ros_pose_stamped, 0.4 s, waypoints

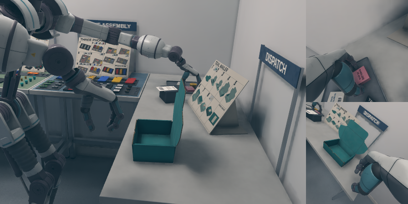R 483 -493 1050, 0 0 -100, 95 32 0, 36, tips 21 30 153, 30 86 154, 6 86 154. L 865 515 876, 0 0 -100, -98 -18 0, 66, tips 21 -15 153, 30 -101 155, 6 -101 155. Base. Camera 672 -1303 1447, -3 93 -36, 100 5 4
right_pose: {position: {x: 0.4829, y: -0.4926, z: 1.0497}, orientation: {x: 0.584, y: 0.812, z: 0.001, w: 0.001}}
right_gripper: {position: 0.0358}
right_thumb: {thumb_x: 0.0213, thumb_y: 0.0299, thumb_z: 0.1533}
right_index: {index_x: 0.0300, index_y: 0.0858, index_z: 0.1543}
right_middle: {middle_x: 0.0056, middle_y: 0.0863, middle_z: 0.1543}
left_pose: {position: {x: 0.8651, y: 0.5152, z: 0.8756}, orientation: {x: 0.769, y: -0.639, z: -0.001, w: 0.002}}
left_gripper: {position: 0.0656}
left_thumb: {thumb_x: 0.0214, thumb_y: -0.0151, thumb_z: 0.1534}
left_index: {index_x: 0.0296, index_y: -0.1010, index_z: 0.1549}
left_middle: {middle_x: 0.0061, middle_y: -0.1012, middle_z: 0.1546}
base: {forward: 0.0000, left: 0.0000, turn_left: 0.000}

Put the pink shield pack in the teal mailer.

right_gripper: {position: 0.0360}
right_thumb: {thumb_x: 0.0217, thumb_y: 0.0298, thumb_z: 0.1533}
right_middle: {middle_x: 0.0057, middle_y: 0.0868, middle_z: 0.1543}
left_pose: {position: {x: 0.8653, y: 0.5150, z: 0.8758}, orientation: {x: 0.769, y: -0.639, z: -0.001, w: 0.002}}
left_gripper: {position: 0.0551}
left_thumb: {thumb_x: 0.0214, thumb_y: -0.0201, thumb_z: 0.1534}
left_index: {index_x: 0.0296, index_y: -0.0960, index_z: 0.1549}
left_middle: {middle_x: 0.0061, middle_y: -0.0953, middle_z: 0.1546}
